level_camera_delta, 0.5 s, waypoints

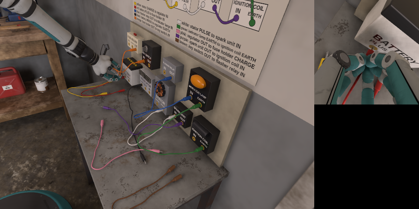R -177 496 910, 62 71 35, 27 22 -94, 6, tips 0 -11 146, 8 -3 144, 7 9 146, -5 10 145, -9 -4 146. Base. Camera 553, 3 59 80, 100 -5 0

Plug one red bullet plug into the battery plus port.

R500502498505499491514t500494500i508498502m503505500r494504501l492498501 B500500500
